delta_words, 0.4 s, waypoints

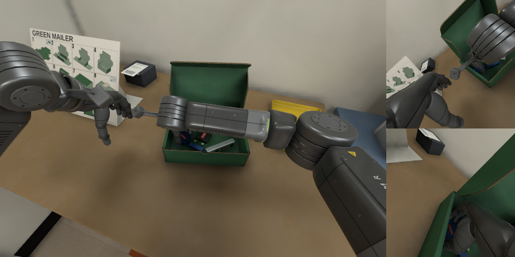R -41 457 398, 0 100 0, 18 0 98, 46, tips 16 14 124, 21 74 126, 4 76 125, -12 68 122, -27 70 109. L -195 320 309, 0 100 0, -26 0 -97, 83, tips 15 2 124, 21 -96 125, 4 -96 125, -12 -97 121, -28 -97 106. Base. Head 0 37. Camera 1262, 0 73 69, 100 0 0

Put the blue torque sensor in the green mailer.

R down 1 tipaway 0 close 2t500500500i500501500m500501500r500501500l500500500 L right 0 tipaway 0 open 1t500500500i500501500m500500500r500500500l500499500
